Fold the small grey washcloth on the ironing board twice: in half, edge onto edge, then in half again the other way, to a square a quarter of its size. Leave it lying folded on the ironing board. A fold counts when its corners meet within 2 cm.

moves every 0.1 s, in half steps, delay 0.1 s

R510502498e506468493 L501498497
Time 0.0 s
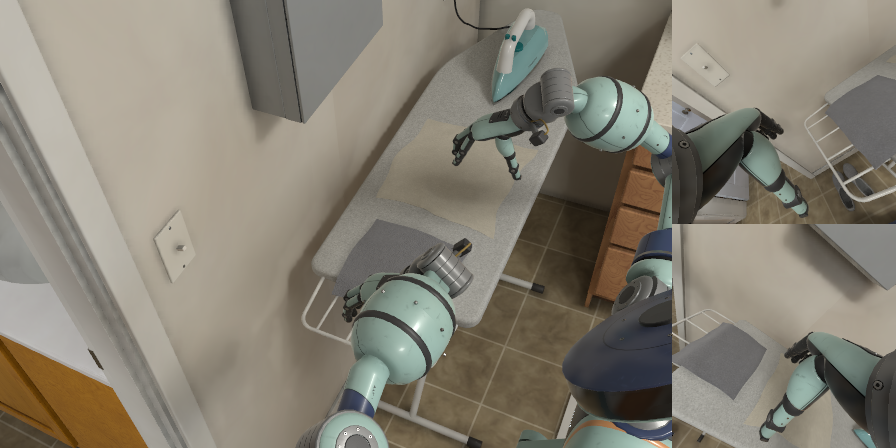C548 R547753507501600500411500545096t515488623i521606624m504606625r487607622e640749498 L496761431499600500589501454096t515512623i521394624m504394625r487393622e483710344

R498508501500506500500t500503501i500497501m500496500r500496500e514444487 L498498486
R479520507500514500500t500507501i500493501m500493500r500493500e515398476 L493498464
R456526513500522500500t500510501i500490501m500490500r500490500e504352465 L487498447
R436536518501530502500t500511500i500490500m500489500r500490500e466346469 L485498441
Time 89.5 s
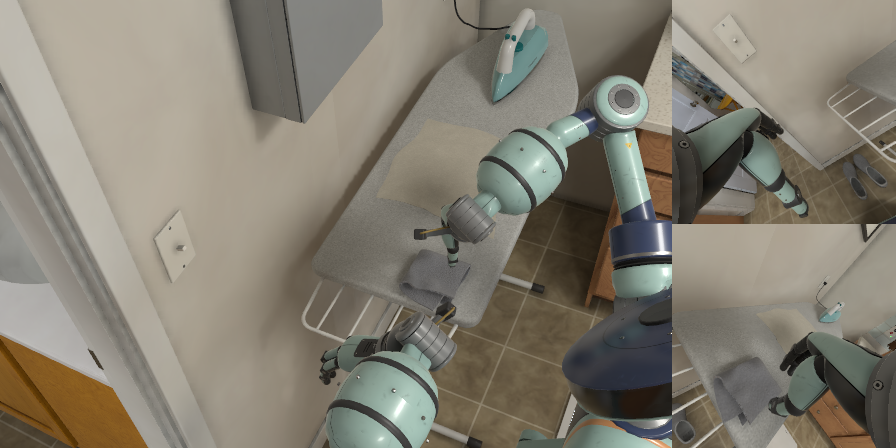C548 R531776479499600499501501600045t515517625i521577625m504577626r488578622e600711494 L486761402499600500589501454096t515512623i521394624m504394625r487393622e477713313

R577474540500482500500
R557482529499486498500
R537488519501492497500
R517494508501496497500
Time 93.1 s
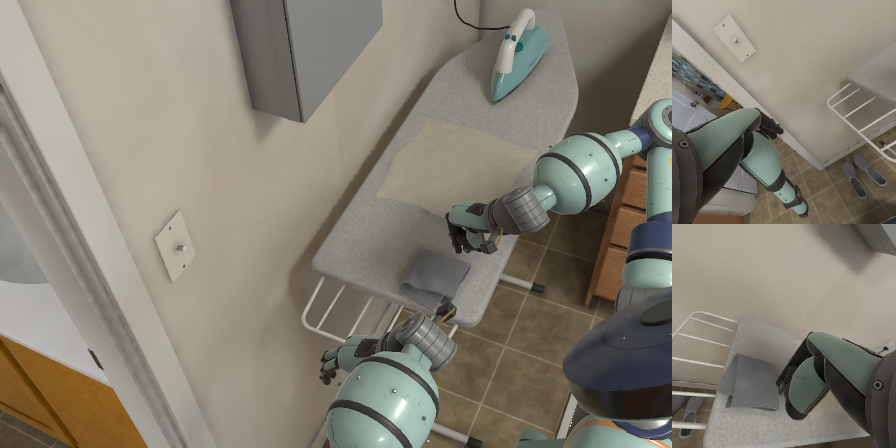C548 R532779479493600505434492574000t521544581i517548625m506544575r490540566e627731499 L486761402499600500589501454096t515512623i521394624m504394625r487393622e477713313

R477516482502464505500e488516508
R477516482504464505500
R477516482504462505500
R477516482504462505500
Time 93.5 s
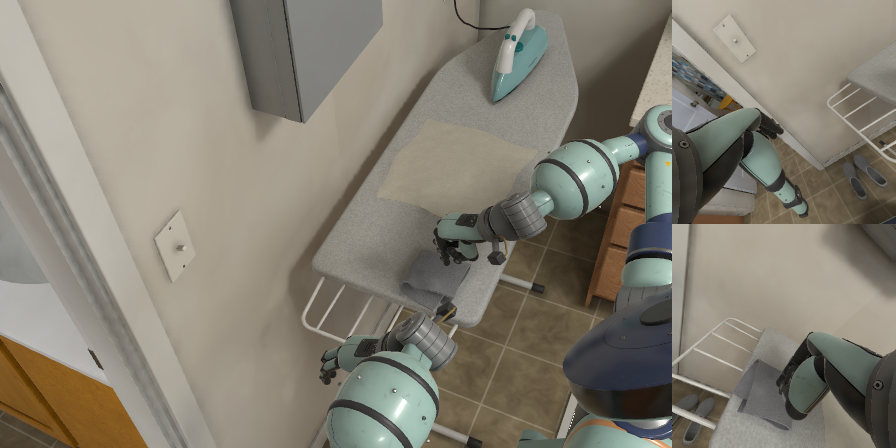C548 R527782475489599505419488557000t521544581i517548625m506544575r490540566e627735501 L486761402499600500589501454096t515512623i521394624m504394625r487393622e477713313

R482512484504464505500
R486510489504464505500
R490508491502466504500
R492510493502470504500
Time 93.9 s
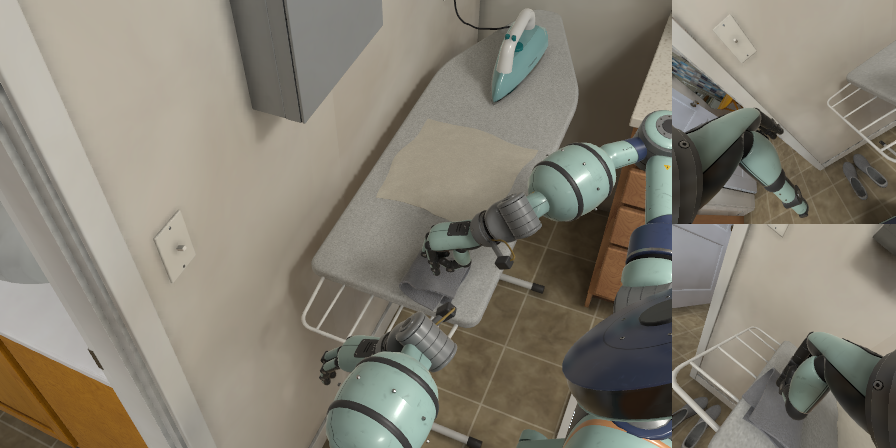C548 R522786472484599504406484529000t521544581i517548625m506544575r490540566e628739501 L486761402499600500589501454096t515512623i521394624m504394625r487393622e476713313

R489516490502480504500
R485526487501490502500
R488532488500496500500
R495538494
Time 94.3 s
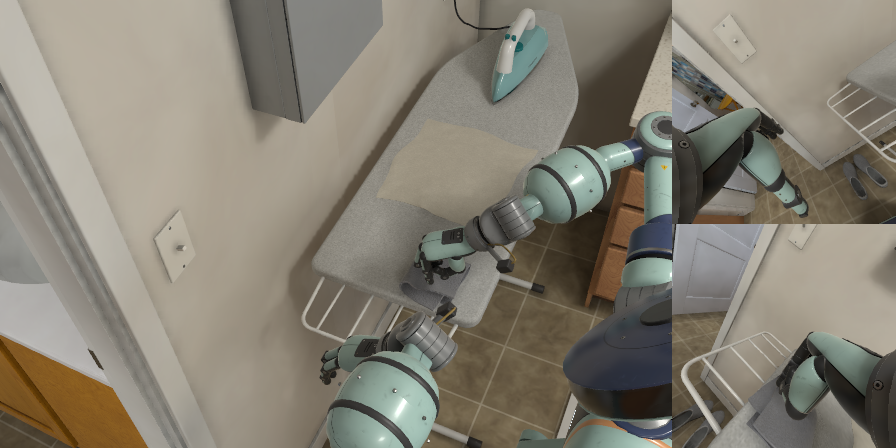C548 R519789470482598503403482517000t521544581i517548625m506544575r490540566e627739501 L487761402499600500589501454096t515512623i521394624m504394625r487393622e476713313

R499538498
R502534499
R504518498
R504506498
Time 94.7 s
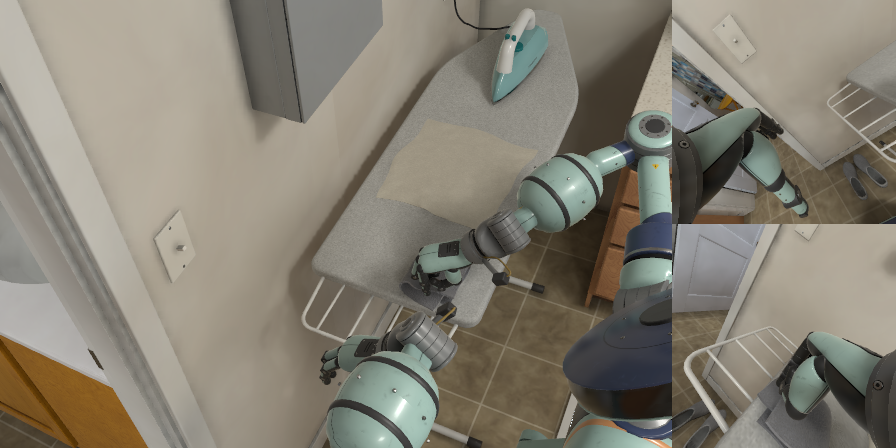C548 R518798469483598503403482516000t521544581i517548625m506544575r490540566e624739502 L487761402499600500589501454096t515512623i521394624m504394625r487393622e476713313

hold
R504498500
R504498500
R506508499
R507518497
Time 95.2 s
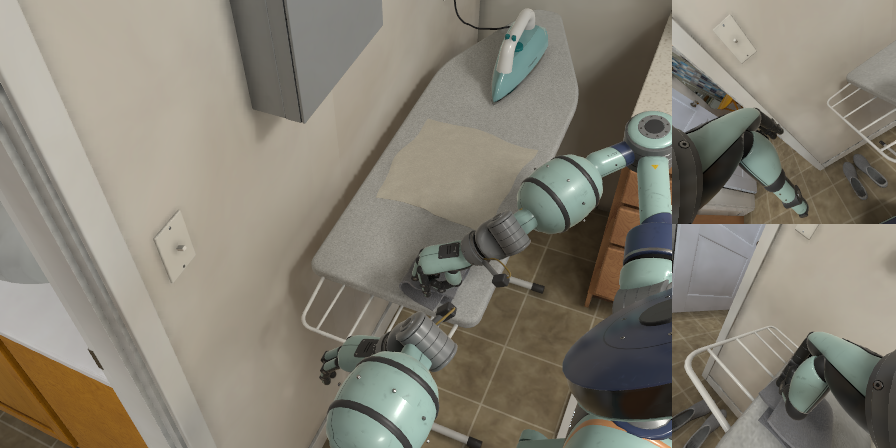C548 R518799469482598503403482516000t521544581i517548625m506544575r490540566e624740502 L486761402499600500589501454096t515512623i521394624m504394625r487393622e476713313

R507522497
R507520497
R505512498
hold
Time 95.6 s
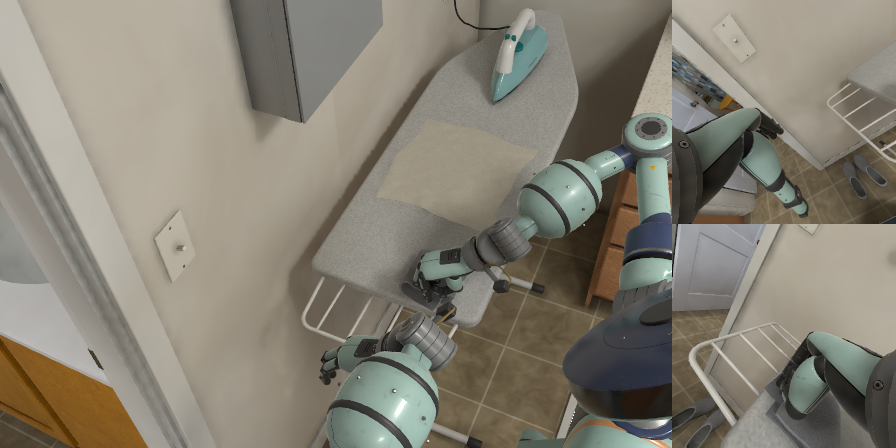C548 R519803469483598503403482516000t521544581i517548625m506544575r490540566e624741503 L486761402499600500589501454096t515512623i521394624m504394625r487393622e476713313

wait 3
R503498501
hold
R503498501
hold
hold
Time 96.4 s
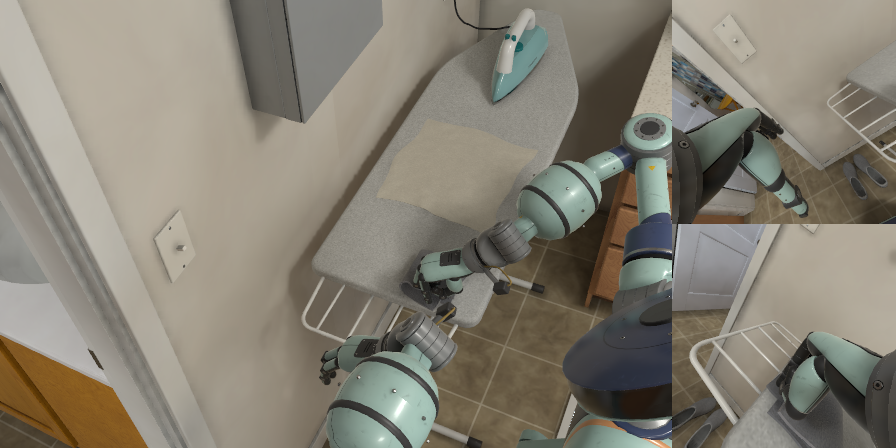C548 R518804469482598503403482516000t521544581i517548624m506544575r490540566e623741503 L486761402499600500589501454096t515512623i521394624m504394625r487393622e476713313

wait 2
R504500500
hold
R504500500
R504500500
R504502500
hold
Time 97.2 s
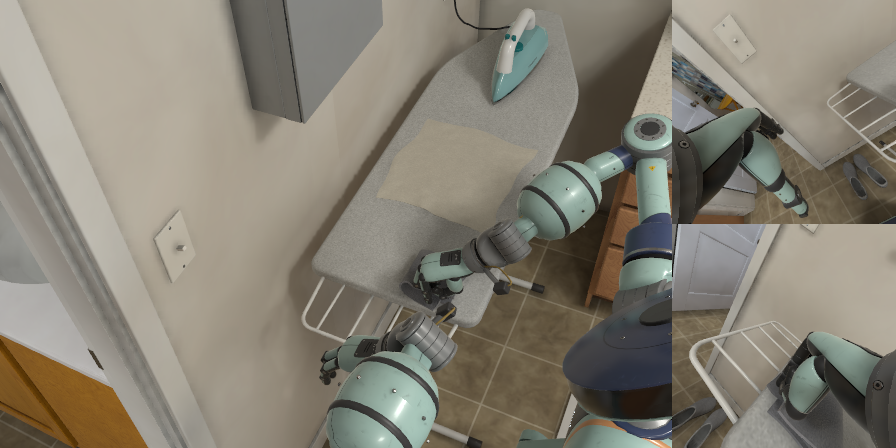C548 R519804469482598503403482516000t521544581i517548624m506544575r490540566e624741503 L486761402499600500589501454096t515512623i521394624m504394625r487393622e476713313

hold
hold
R505498498
R509500496
R513500494
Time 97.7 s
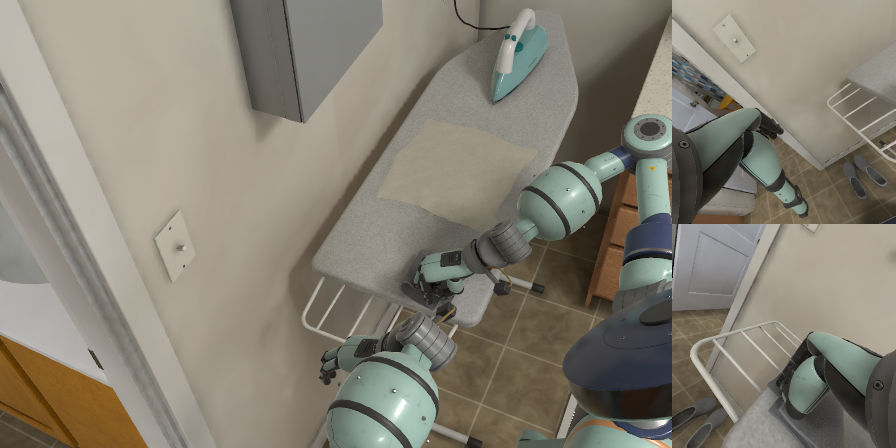C548 R519804469482598503403482516000t521544581i517548625m506544575r490540566e624742503 L486761402499600500589501454096t515512623i521394624m504394625r487393622e476713313

R515498495
R517498494
R516500493
R515500493
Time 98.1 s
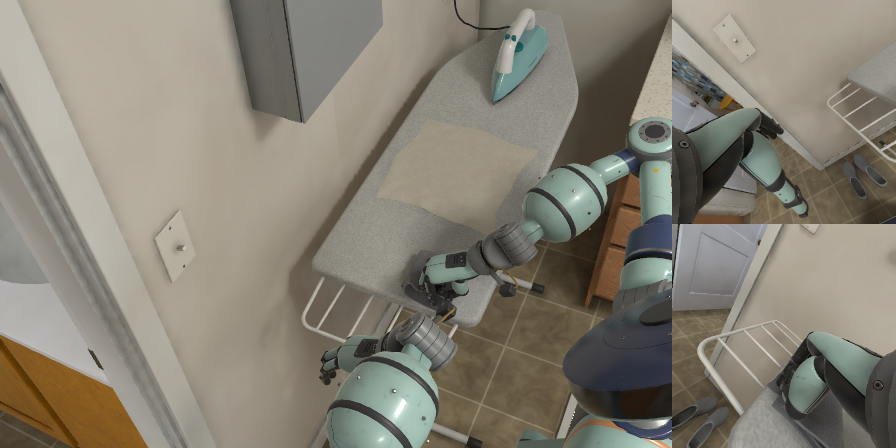C548 R521804467482598503403482517000t521544581i517549625m506544575r490540566e626743502 L486761402499600500589501454096t515512623i521394624m504394625r487393622e476713313

hold
Ri500498499
hold
hold
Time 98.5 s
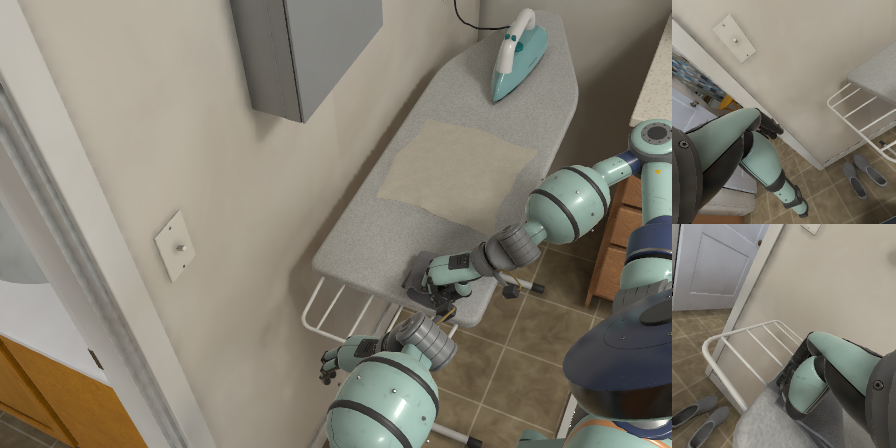C548 R522804467482598503403482517000t521544581i517548625m506544575r490540566e627744502 L486761402499600500589501454096t515512623i521394624m504394625r487393622e476713313

Ri500498499
R504492500i501497499
R504482500i501496499
R504478498500498500500
R503480492500494500500i500501500
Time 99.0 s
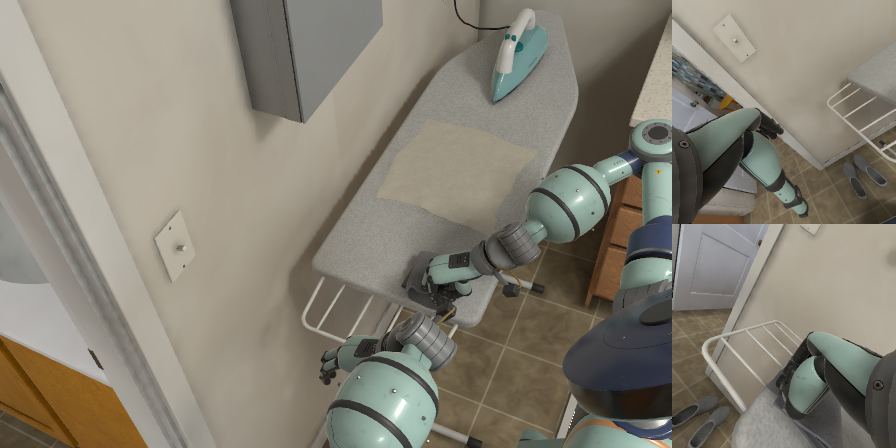C548 R522803467483598503403482516000t521544581i518546624m506544575r490540566e628744502 L486761402499600500589501454096t515512623i521394624m504394625r487393622e476713313

R501488488501488497500i499502501
R499494483500478496500
R496498482500472496500
R495500480500470496500
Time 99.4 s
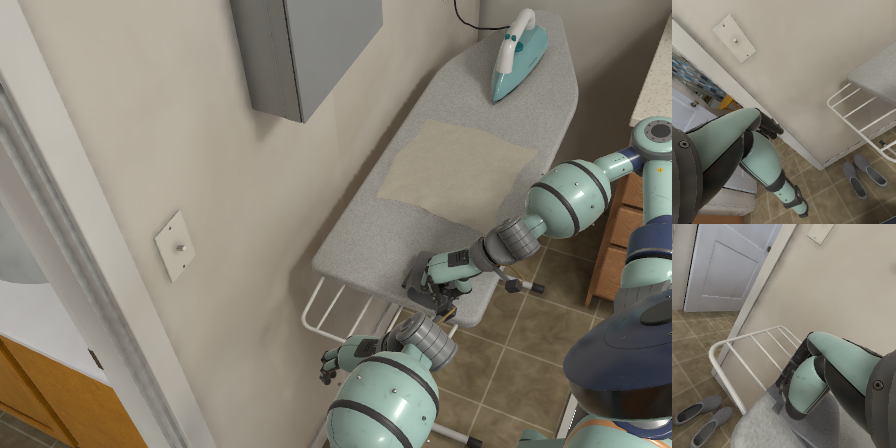C548 R522800464484599501402484507000t521544580i517547624m506544575r490540566e627742502 L486761402499600500589501454096t515512623i521394624m504394625r487393622e476713313

R498500481502472495500i500501500
R498502486500478496500
R500506491499486498500
R503512497i500499500
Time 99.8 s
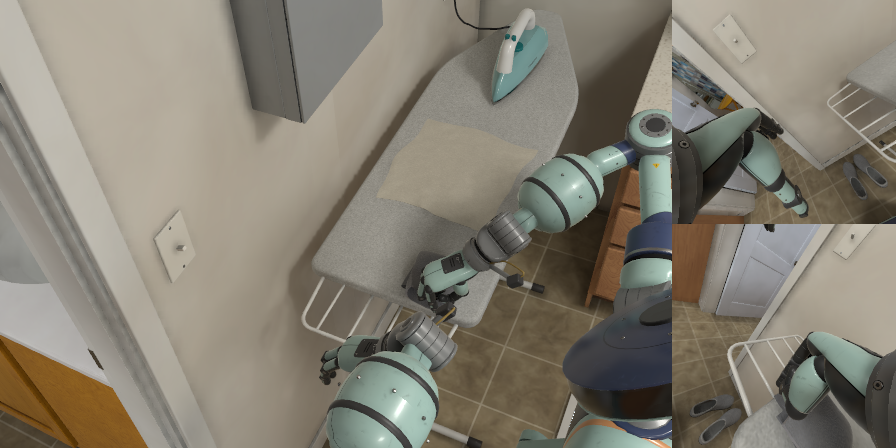C548 R521801461487599499402487487000t521544580i517547624m506544575r490540566e624738502 L486761402499600500589501454096t515512623i521394624m504394625r487393622e476713313

R504516498i500498500
R504518500i500499500
R504514500i500501500
R504508500
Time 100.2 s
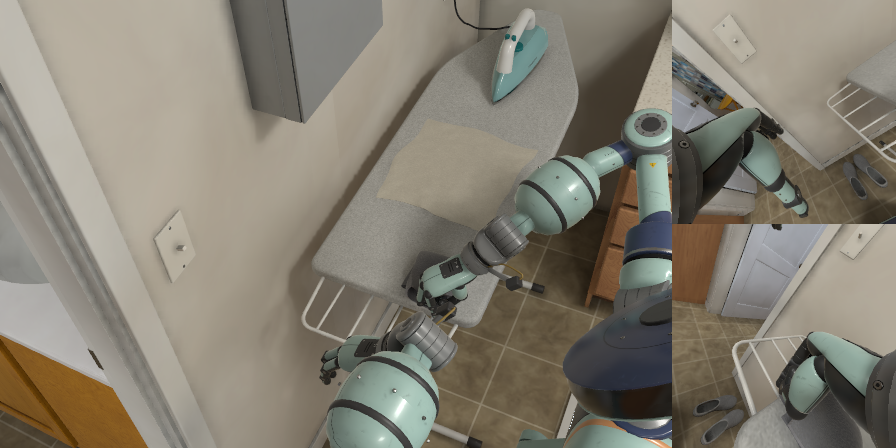C548 R521804460488599498402487485000t521544580i517547624m506544575r490540566e623738502 L487761402499600500589501454096t515512623i521394624m504394625r487393622e476713313

hold
hold
Ri500502501
R503498503
R500498509
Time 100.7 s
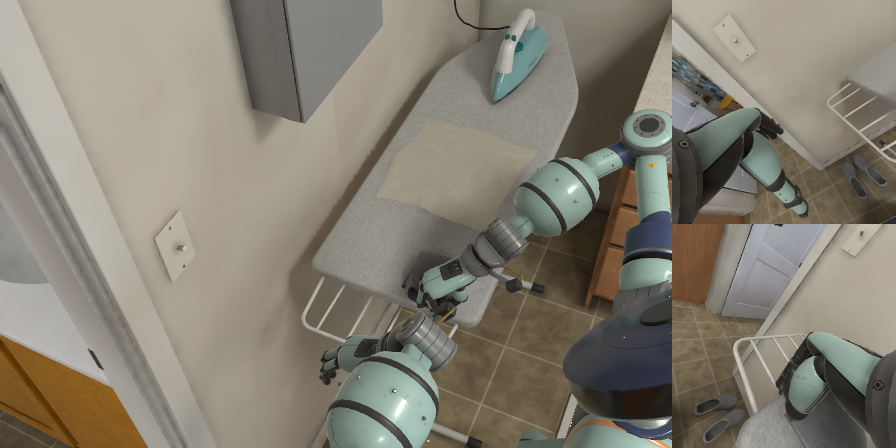C548 R521806460488599498402487485000t521544580i518546624m506544575r490540566e623739502 L486761402499600500589501454096t515512623i521394624m504394625r487393622e476713313

R499496512
R501496513
R506496513
R510498513
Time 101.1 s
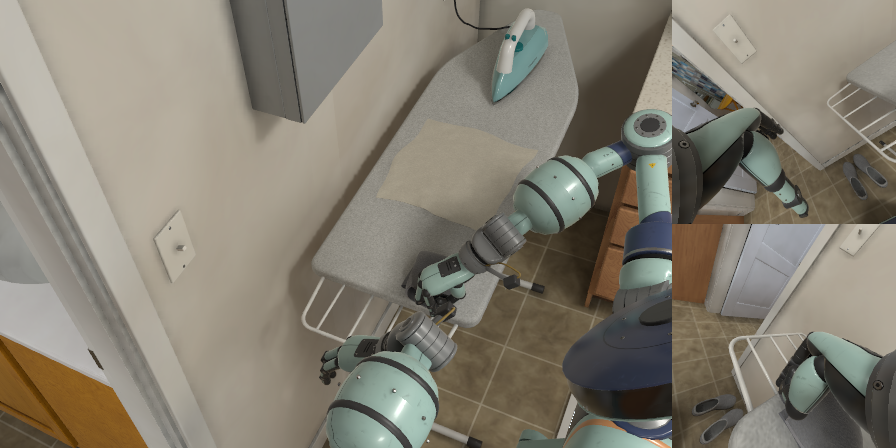C548 R520805463488599498402487485000t521544580i518548625m506544575r490540566e623739502 L486761402499600500589501454096t515512623i521394624m504394625r487393622e476713313

R512496512
R512496512
R512496512
R512494512
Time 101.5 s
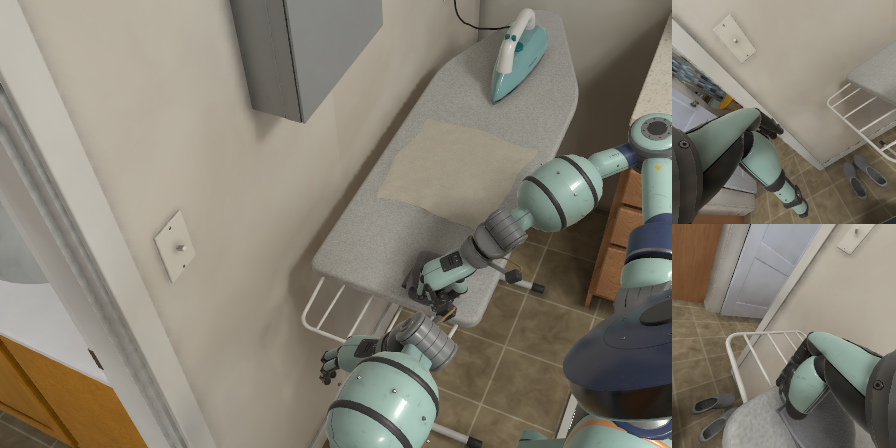C548 R521805465487599498402487485000t521544580i518548625m506544575r490540566e627741502 L486761402499600500589501454096t515512623i521394624m504394625r487393622e476713313

R514494511
R514494511
R510494509
hold
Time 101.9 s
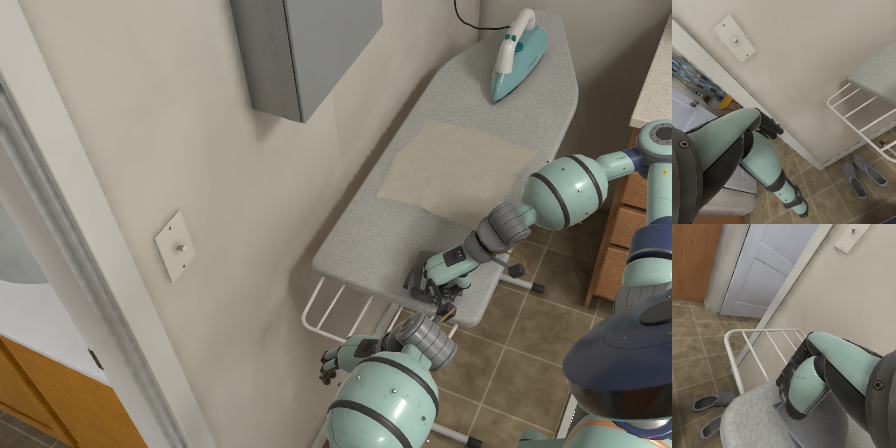C548 R523804467487599498402487485000t521544580i518548625m506544575r490540566e631745501 L486761402499600500589501454096t515512623i521394624m504394625r487393622e476713313

hold
hold
R500496491
R494492483
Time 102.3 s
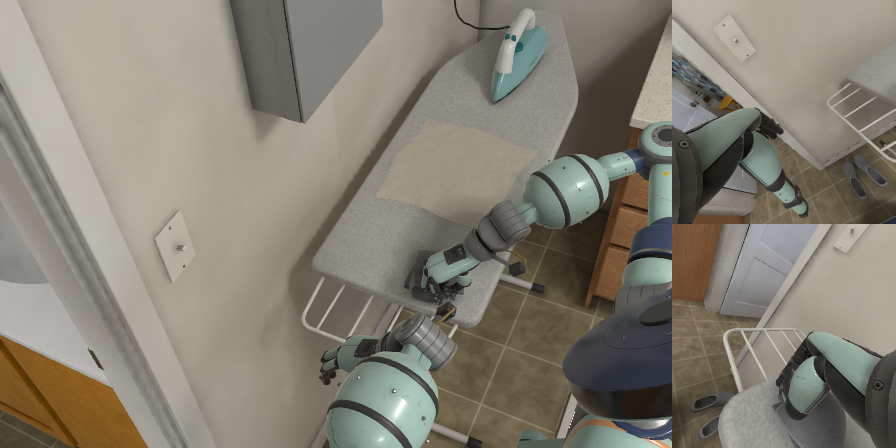C548 R523804468487599498402487485000t521544580i518548625m506544575r490540566e631745501 L486761402499600500589501454096t515512623i521394624m504394625r487393622e476713313

R491488480
R488484483499502498500
R485480491500514496500
R481472497500524496500
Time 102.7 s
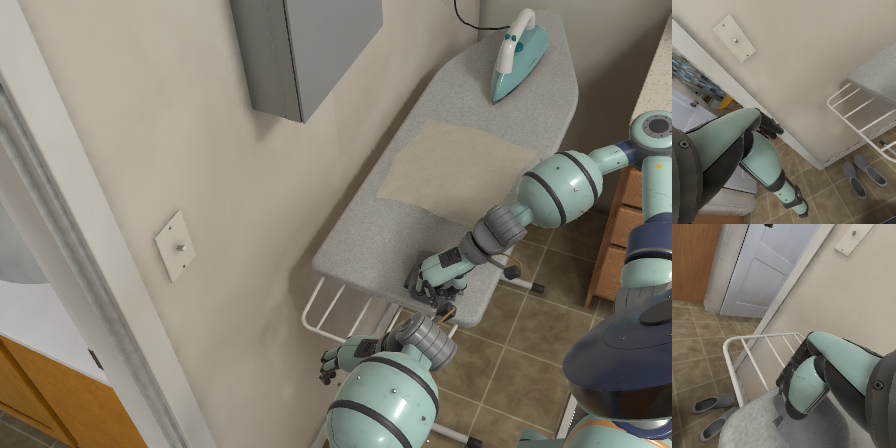C548 R520801465489599498402489487000t521544580i518548625m506544575r490540566e626739502 L486761402499600500589501454096t515512623i521394624m504394625r487393622e477713313

R476464500499532494500e433442497
R470456502499536492500
R466454502499538492500
R466452502499538492500
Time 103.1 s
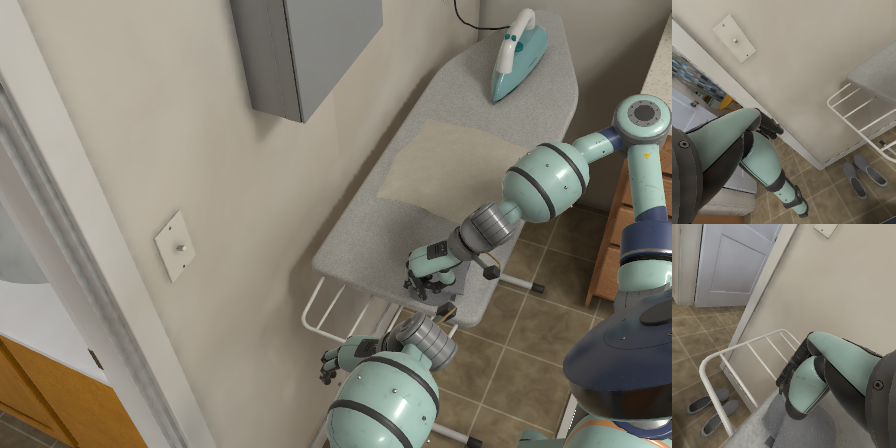C548 R514794465494600500401494511000t521544580i518548625m506544575r490540566e616728501 L486761402499600500589501454096t515512623i521394624m504394625r487393622e477713313

R470458502499534492500
R475462502499530494500
R481472502500522496500
R489482500501514497500
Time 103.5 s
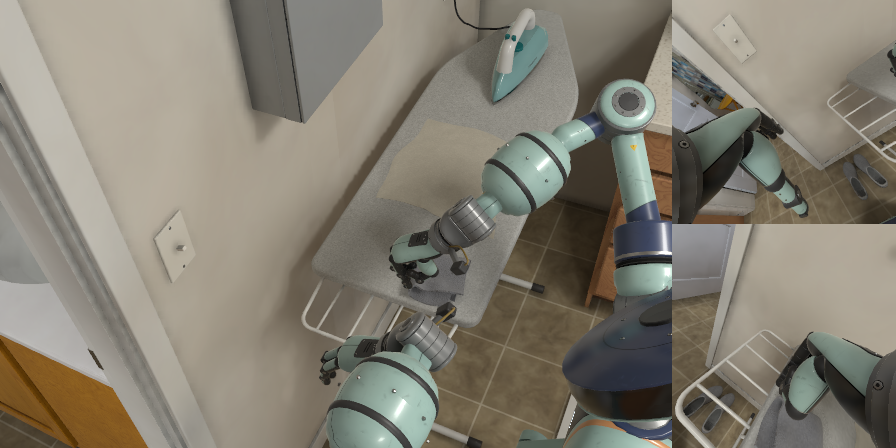C548 R508787466499600500405500532000t521544580i518548625m506544575r490540566e605715496 L486761402499600500589501454096t515512623i521394624m504394625r487393622e477713313

hold
hold
hold
hold
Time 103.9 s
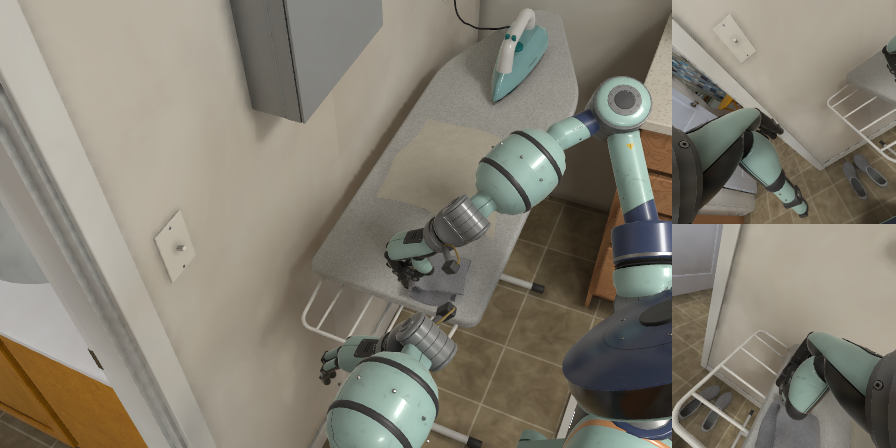C548 R507785466501600500408501538000t521544580i518548625m506544575r490540566e602712494 L486761402499600500589501454096t515512623i521394624m504394625r487393622e477713313

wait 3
Rt500500502i499503501
Rt499498518i498517504m500501511r500499505
Rt497481538i500537504m499514534r500502526
Rt495458541i502546501m498537547r498529551
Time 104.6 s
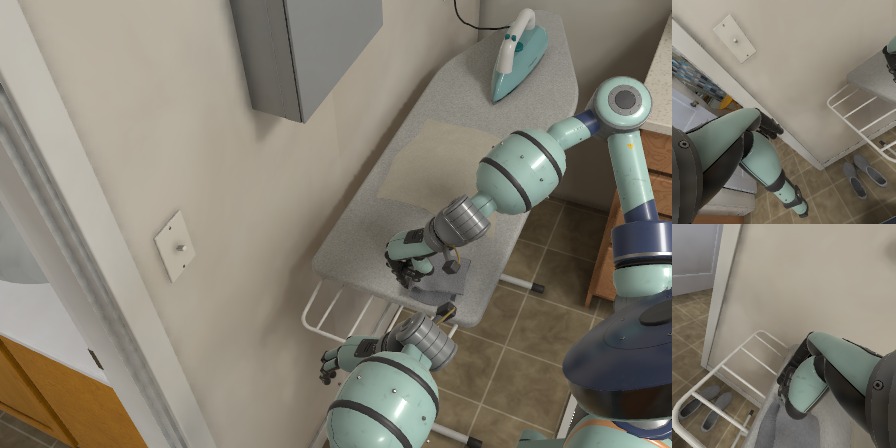C548 R507785466501600500407501538000t520544590i516557627m506543581r490539569e602712494 L486761402499600500589501454096t515512623i521394624m504394625r487393622e477713313

Rt495448525i504541496m498557538r497557549
Rt497463507i504524495m499543518r497558529
Rt499481498i503513496m500525502r500542505
Rt500492498m500513499r501516498
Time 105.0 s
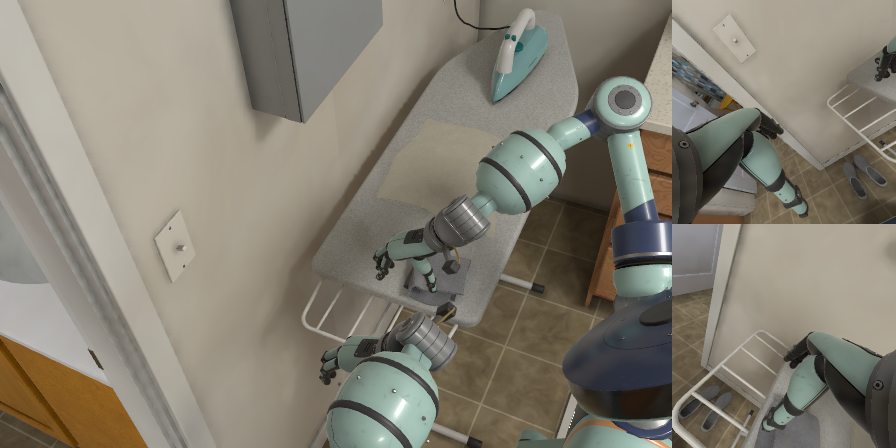C548 R507785466501600500407501538090t515494624i520600626m504597626r487594624e602712494 L486761402499600500589501454096t515512623i521394624m504394625r487393622e477713313

Rr501509498
Rm500505500
Rr500503500
R504500498500498500500t500508501i500499500m500496500r500494500
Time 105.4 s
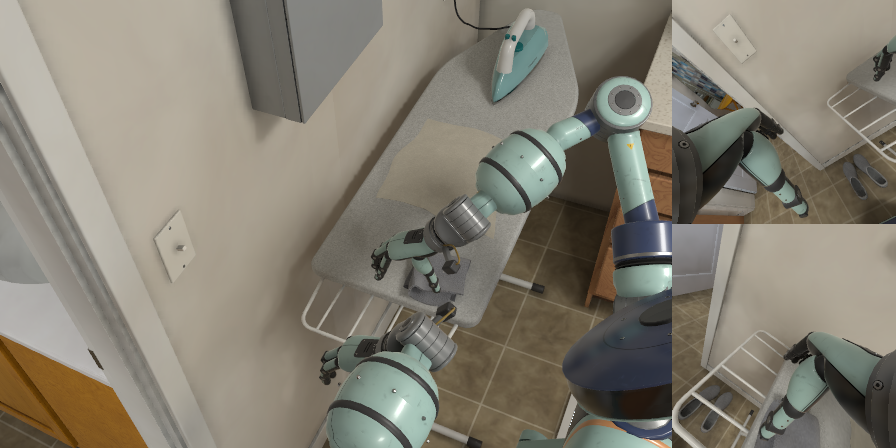C548 R507785466501600500407501538096t515488623i521602625m504606625r488606621e602712494 L486761402499600500589501454096t515512623i521394624m504394625r487393622e477713313

R505500498501492497500t500512502i500496500m500493500r500490500
R508502499502482495500t500514501i500493500m500490500r500488500
R511502500503472492500t500512500i500495499m500489500r500489500
R512504501503466492500t500511500m500489500r500489500
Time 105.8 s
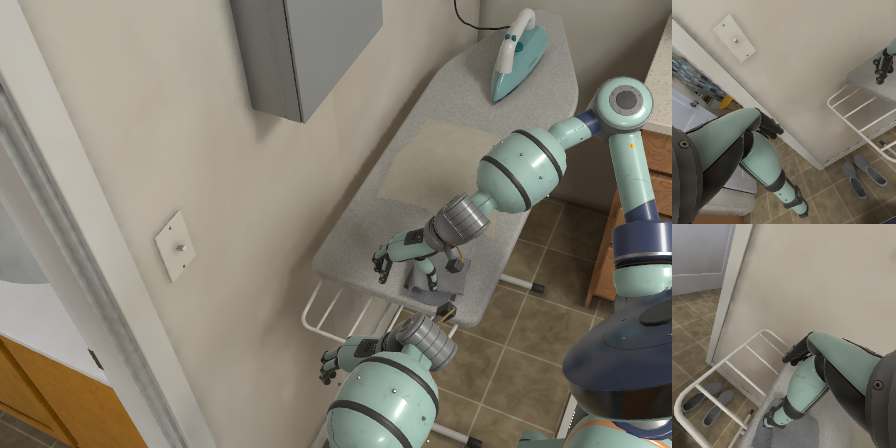C548 R508785466503600502404503529080t515501625i521594627m504598625r488596621e603713495 L486761402499600500589501454096t515512623i521394624m504394625r487393622e477713313

R513504501504464489500t500510500i500496499m500489500r500489500
R513504501504464489500t500511500i500493499m500489500r500489500e486514508
R513504499504462489500t500505500i500490500m500489500r500489500e484516509
R514506498504462489500t500503500i500490500m500490500r500495500
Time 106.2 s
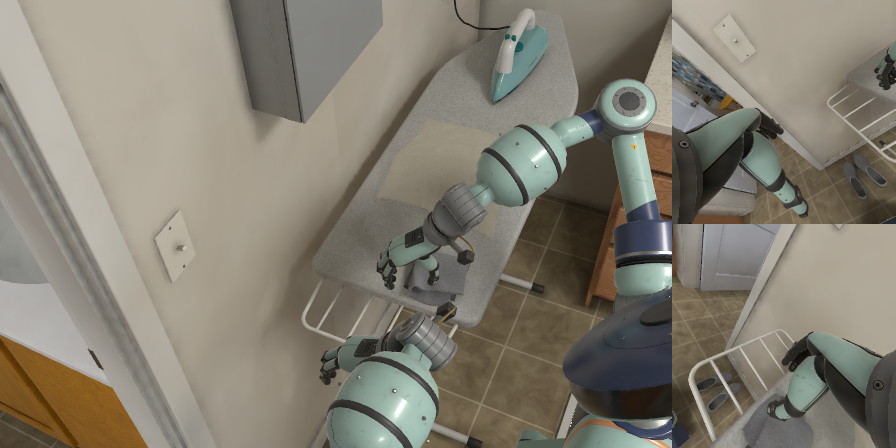C548 R510786467509599506400509503057t515514624i521587625m504584625r488582621e605715496 L486761402499600500589501454096t515512623i521394624m504394625r487393622e477713313

R514506498504462489500t500502500i500490500m500495500r500496500
R513504501504462489500t500503500i500495500m500496500
R515504500504462489500t500503500i500496500
R514504498504464489500t500503500m500498500
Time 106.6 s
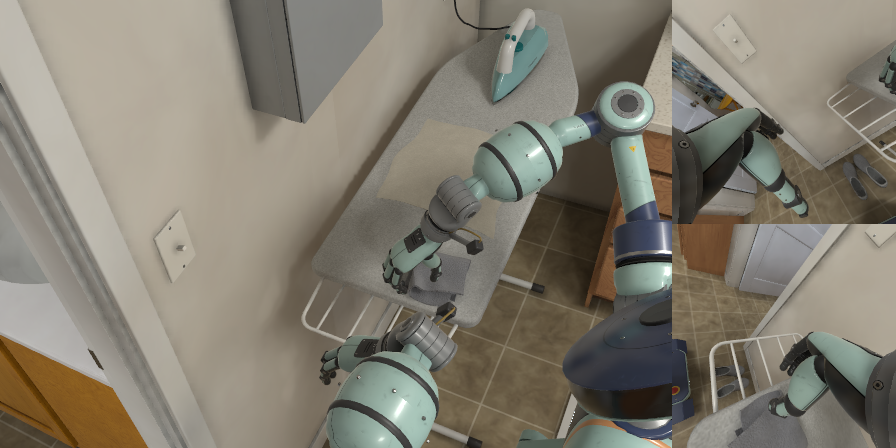C548 R513788467515598512405517476045t515516624i521577626m504576625r488576621e605718497 L486761402499600500589501454096t515512623i521394624m504394625r487393622e476713313

R514504498504464489500t500509499i500494499m500497499
R513504499504462489500t500501500i500499500m500500499
R514506498503462488500m500501500
R514506498504462489500
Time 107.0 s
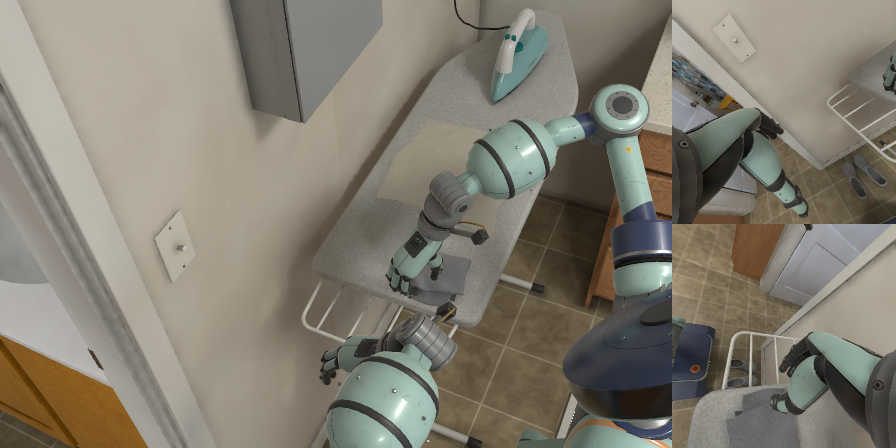C548 R515789467517597520416525451037t515521624i521573625m504574625r488576621e604719498 L486761402499600500589501454096t515512623i521394624m504394625r487393622e477713313

R514506498504462489500
R513504499504462489500
R513504499504464489500
R511504500504464489500
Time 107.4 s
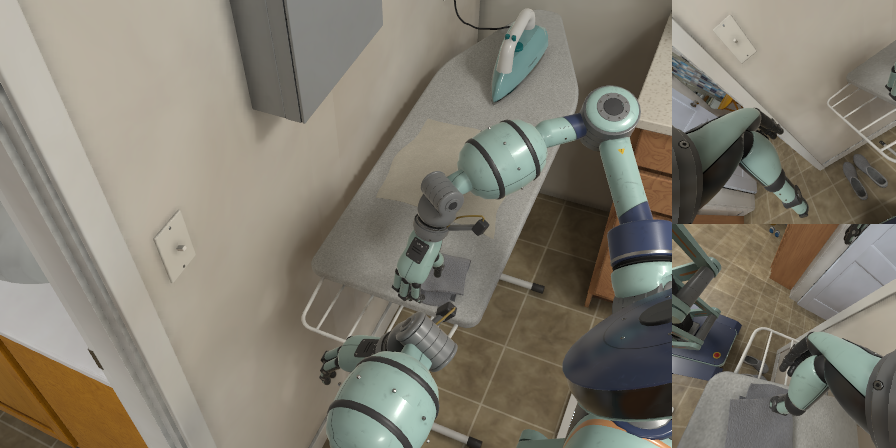C548 R517790468518594527435533431041t515519624i521575626m504575625r488576621e600720498 L486761402499600500589501454096t515512623i521394624m504394625r487393622e477713313

R510504498504464489500
R510506498502468490500
R513510499501476493500
R513518499503486497500
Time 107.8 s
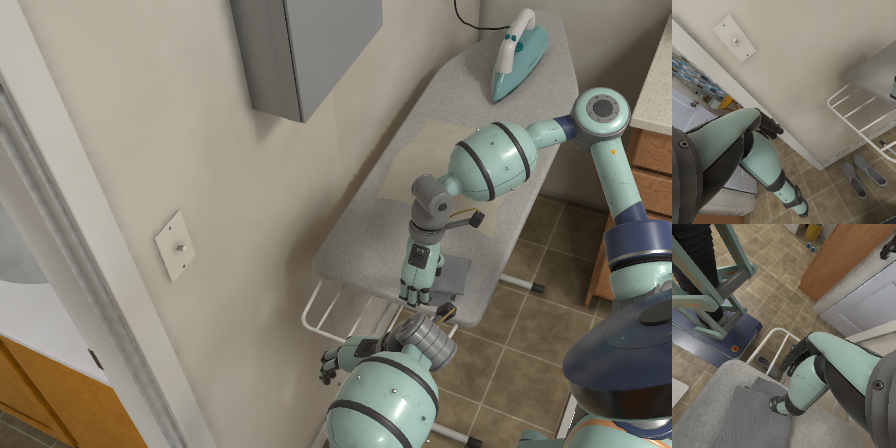C548 R519791468517593534456538418041t515519624i521575626m504575625r488576621e596720498 L486761402499600500589501454096t515512623i521394624m504394625r487393622e477713313

R511528500e476518504
R506532499e475516502
R504534500e472502497
R502524499e471494493
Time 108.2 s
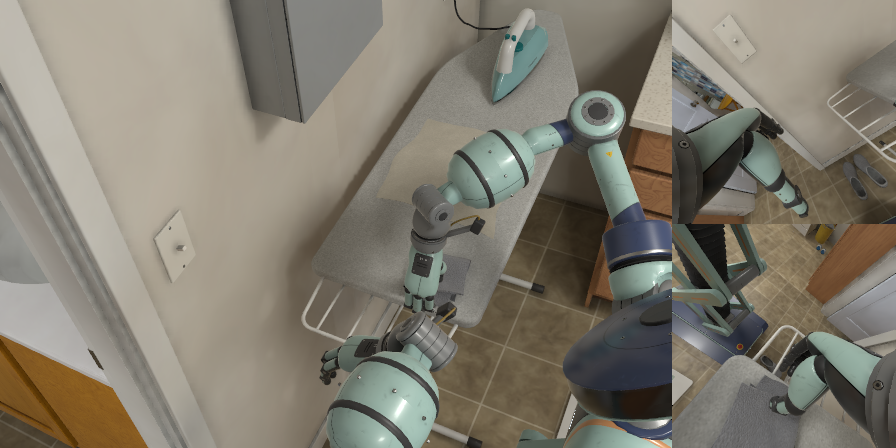C548 R520798468517592535460539417041t515519624i521575626m504575625r488576621e595723499 L487761402499600500589501454096t515512623i521394624m504394625r487393622e477713313

R502510499e473496494
hold
hold
R504504500502500499500
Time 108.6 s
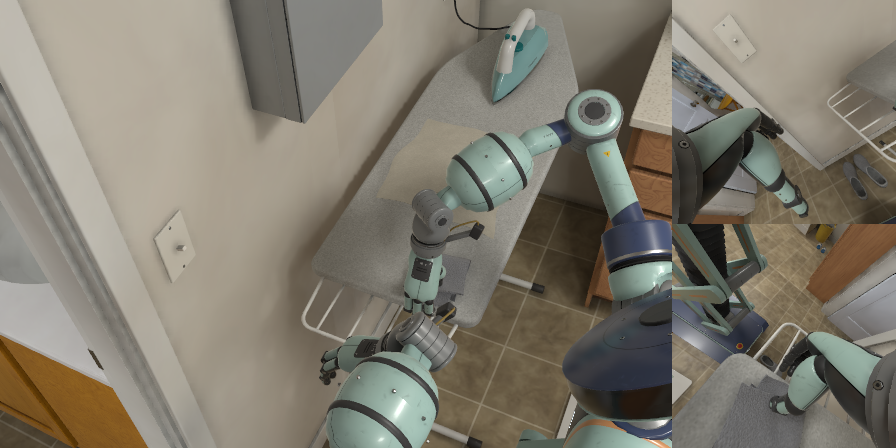C548 R520800468517592535460539417041t515519624i521575626m504575625r488576621e594721498 L486761402499600500589501454096t515512623i521394624m504394625r487393622e476713313

R504508500505500498500
R504510500507500497500
R503510501507500497500
R505510502505500498500
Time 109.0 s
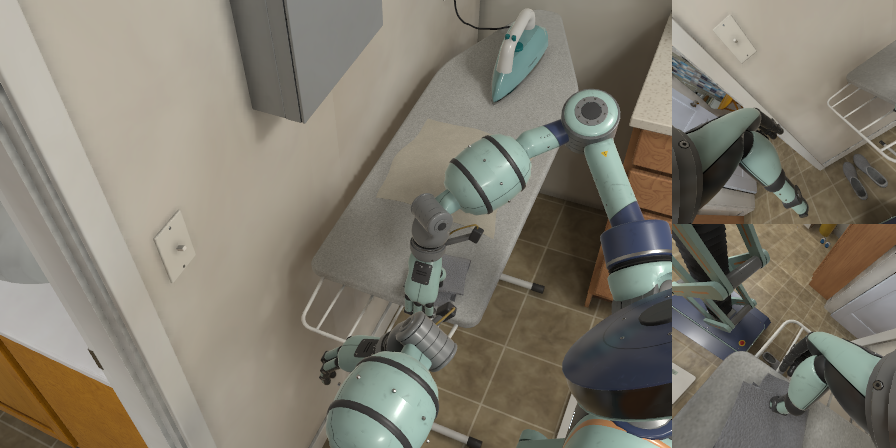C548 R521802469518590539461543419041t515519624i521575626m504575625r488576621e592720498 L486761402499600500589501454096t515512623i521394624m504394625r487393622e476713313

R505508502505498498500
hold
hold
R503500503t500502500m500498500r500499500
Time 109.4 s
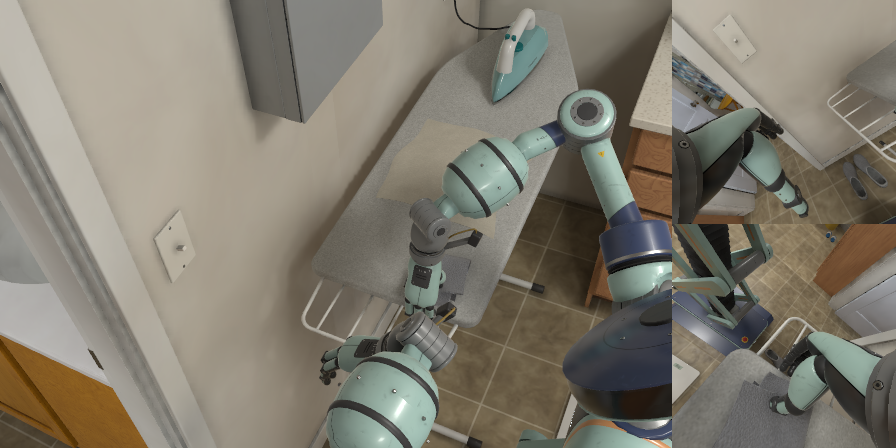C548 R521803469519589541462546419041t515519624i521575625m504575625r488576621e590720497 L486761401499600500589501454096t515512623i521394624m504394625r487393622e476713313

R504500505t500505500m500495500r500495500
R507498506m501500500
R508498507t500505500m501500500r500495500
R508498507t500504500m500500499r500495500
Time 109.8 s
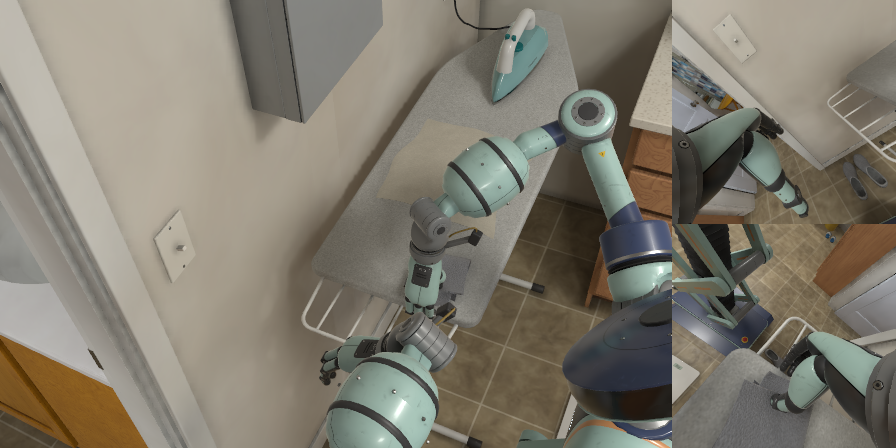C548 R521803469519589541462545419038t515523624i521577626m504576626r488572621e591720497 L486761401499600501589501454096t515512623i521394624m504394625r487393622e476713313

R508498507t500504500i500499500r500495500
R508498507t500504500i500499500m500499500r500495500
R509498509t500504500i500499500m500499500r500495500
R509498509t499504500i500499500m500499500r500495500
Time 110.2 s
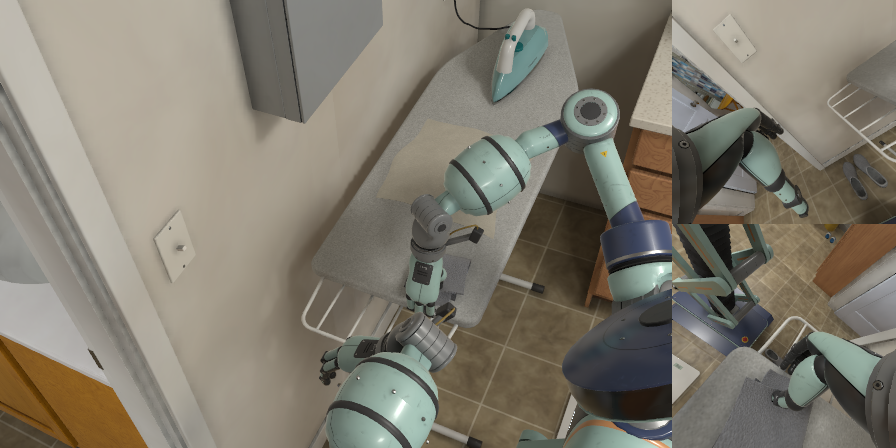C548 R521802470519589541462545419037t516528624i521580626m504580626r488566621e592720497 L486761401499600501589501454096t515512623i521394624m504394625r487393622e476713313

R509498509t499504500i500500499m500499500r500495500
R507500510t500503500i500500499m500499500r500495500
R507500510t500503500i501500500m500499500r500495500
R509498509t500504500m500499499r500495500
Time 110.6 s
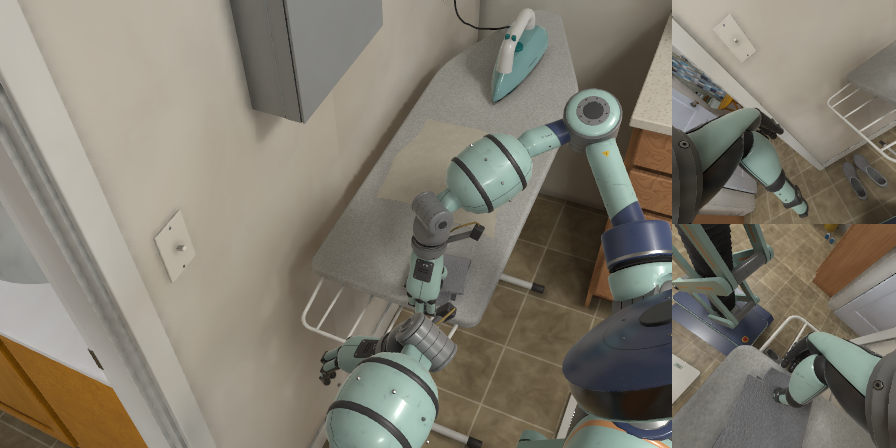C548 R522802471519589541462545419037t515532624i521583625m504584626r488560622e593720498 L486761401499600501589501454096t515512623i521394624m504394625r487393622e476713313

R509498509i500499500m500499499r500495500
Rt500504500i500499500m500499499r500495500
R506502508t500504500i499500500m500499500r500495500
Ri500499500m501500500r500495500
